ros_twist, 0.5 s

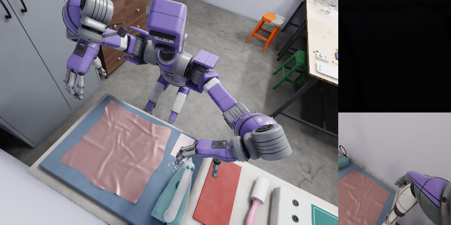R 543 -87 1129, 0 0 -100, 100 0 0, 96, tips 15 -12 123, 21 106 124, 4 106 125, -13 107 122. L 591 332 1050, 37 -4 -93, -2 100 -5, 96, tips 15 12 123, 21 -106 124, 4 -106 125, -13 -107 122. Camera 809 266 1563, -56 -16 -81, -44 89 13

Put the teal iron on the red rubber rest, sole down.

right_twist: {linear: {x: 0.000, y: 0.000, z: 0.000}, angular: {x: 0.00, y: 0.00, z: 0.00}}
right_gripper: {position: 0.096}
right_thumb: {thumb_x: 0.000, thumb_y: 0.000, thumb_z: 0.000}
right_index: {index_x: 0.000, index_y: 0.000, index_z: 0.000}
right_middle: {middle_x: 0.000, middle_y: 0.000, middle_z: 0.000}
right_ring: {ring_x: 0.000, ring_y: 0.000, ring_z: 0.000}
left_twist: {linear: {x: 0.013, y: -0.001, z: -0.040}, angular: {x: 0.00, y: 0.00, z: 0.00}}
left_gripper: {position: 0.084}
left_thumb: {thumb_x: 0.000, thumb_y: -0.022, thumb_z: 0.002}
left_index: {index_x: 0.000, index_y: 0.022, index_z: 0.002}
left_middle: {middle_x: 0.000, middle_y: 0.024, middle_z: 0.000}
left_ring: {ring_x: 0.000, ring_y: 0.024, ring_z: 0.000}
